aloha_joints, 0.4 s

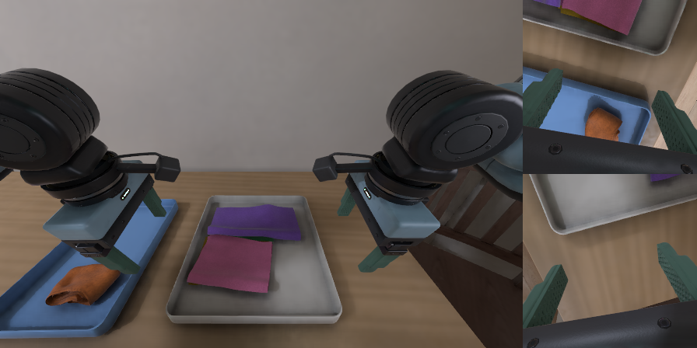R joints 151 44 -92 122 105 -90 -11, 444 -161 936, 18 2 -98, 98 0 18, 90. L joints 152 50 -91 125 105 -92 -15, 441 196 938, 18 -2 -98, -98 0 -18, 90. Torso joints 261. Base. Head 0 32. Camera 246 0 1183, 85 0 -53, 0 -100 0
[2.648, 0.875, -1.594, 2.173, 1.826, -1.605, -0.266, 0.81, 2.644, 0.761, -1.601, 2.135, 1.825, -1.579, -0.200, 0.82, 0.261, 0.000, 0.000, 0.000, 0.000, 0.559]

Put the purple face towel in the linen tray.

[2.642, 0.890, -1.572, 2.197, 1.839, -1.621, -0.253, 0.81, 2.653, 0.775, -1.591, 2.163, 1.842, -1.586, -0.184, 0.82, 0.262, 0.000, 0.000, 0.000, 0.000, 0.559]
